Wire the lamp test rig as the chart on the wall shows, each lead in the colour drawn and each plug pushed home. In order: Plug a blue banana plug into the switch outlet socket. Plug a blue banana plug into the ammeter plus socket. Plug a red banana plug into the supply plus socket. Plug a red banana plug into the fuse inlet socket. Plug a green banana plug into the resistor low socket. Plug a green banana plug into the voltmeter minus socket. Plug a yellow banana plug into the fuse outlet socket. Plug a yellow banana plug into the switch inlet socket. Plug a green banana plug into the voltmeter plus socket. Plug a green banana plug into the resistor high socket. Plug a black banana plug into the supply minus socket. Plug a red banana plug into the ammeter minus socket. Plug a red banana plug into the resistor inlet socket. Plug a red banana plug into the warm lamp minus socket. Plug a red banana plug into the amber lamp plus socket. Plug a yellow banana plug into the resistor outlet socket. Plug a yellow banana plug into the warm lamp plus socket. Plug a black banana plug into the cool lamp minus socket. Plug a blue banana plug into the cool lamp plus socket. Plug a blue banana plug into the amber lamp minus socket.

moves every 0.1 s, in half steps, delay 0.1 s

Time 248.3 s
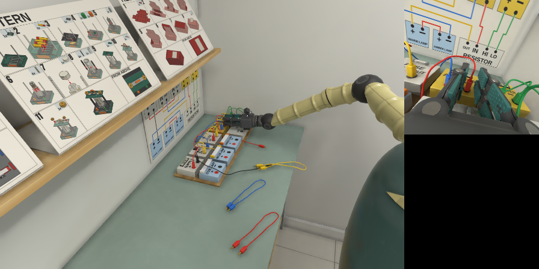C530 R523682606409511539540501592022e659612525

R542480481
R548478479500500498500
R548472479497502492500
R548466477494502485505
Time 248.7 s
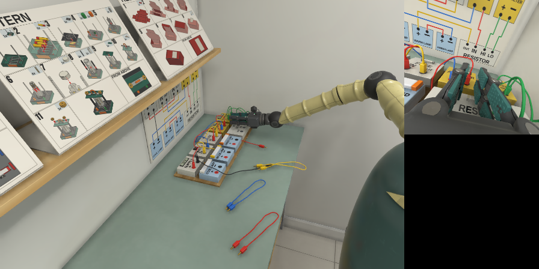C530 R534677601410515540541500591022e674607523

R543456473489502475500
R541454472482504466503
R533466466482504462500
R524484461482504462500
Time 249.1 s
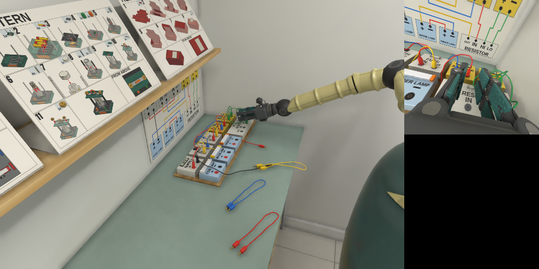C530 R543669597415535540543501590026e683597519

R518494460482504462500
R522500457480506460500e451388471
R527504453477506456504e445398470
R529504451475506452500e451418471
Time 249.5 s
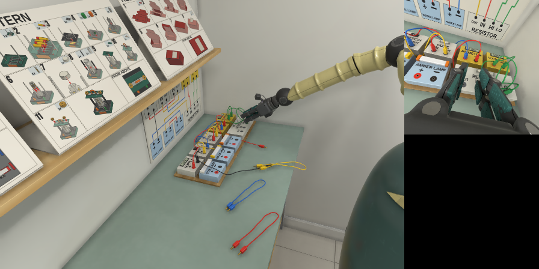C530 R549669586433566535547500588026e674567512

R527508449475508452505e454440479
R525514451475508452500e448456485
R525520453473506453500e439468490
R521526456473506453500e431482495
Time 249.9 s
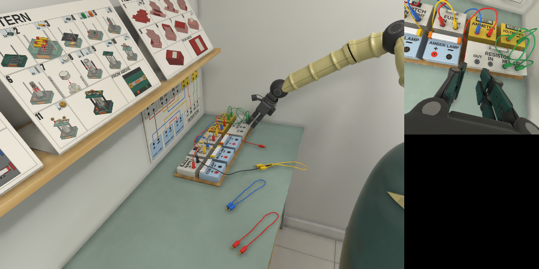C530 R555672576458588524551500586031e667559509

R518534460473508455504e422494500
R513544466473508457500
R507550475474506461500
R502552484479504468500
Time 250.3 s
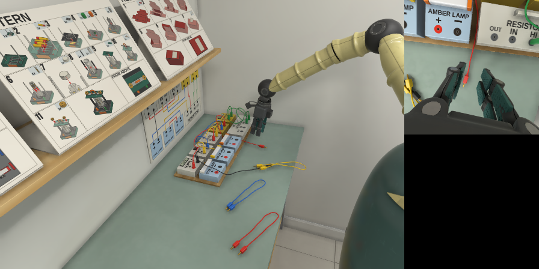C530 R559680568489599507555500583035e652557509

R499552492486504477500
R498542496493502487500
R498530498
R500514500500500498500
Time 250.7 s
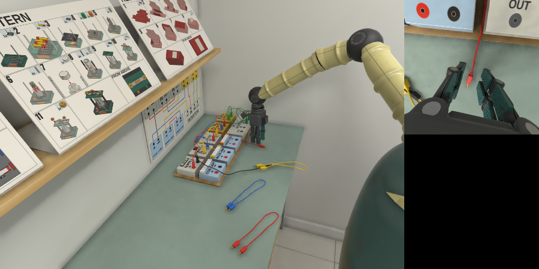C530 R559690567504600497557500582035e639565512

hold
hold
R500500498500500500487
R500504500
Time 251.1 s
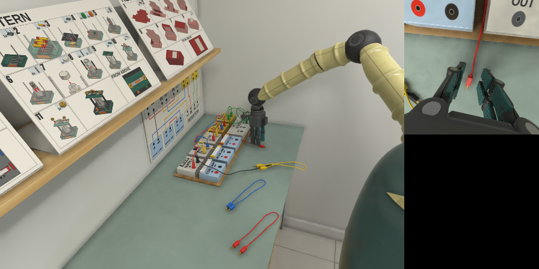C530 R559691567504600497557500582034e638566512

R500510500
R500512500
R500512500
R500510500
